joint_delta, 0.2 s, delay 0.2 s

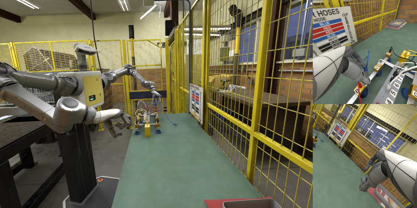R joints 50 105 -82 104 22 30 61, 580 -474 1112, 37 31 -88, 67 56 48, 12, tips 16 31 122, 18 71 123, 7 47 80, -11 44 71. L joints 54 101 -75 127 102 -20 24, 507 363 1029, -13 -45 -88, -97 24 2, 2, tips 17 -37 122, 19 -61 124, 7 -49 67, -11 -46 60. Torso joints 791. Base. Camera 865 -1050 1369, -23 95 -22, 97 23 -4

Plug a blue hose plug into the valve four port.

R501499500499498499502501t500500500i500500500m500500500r500500500 L408518509537718570262498t501487496i502512494m500500500r500500500 B500500500
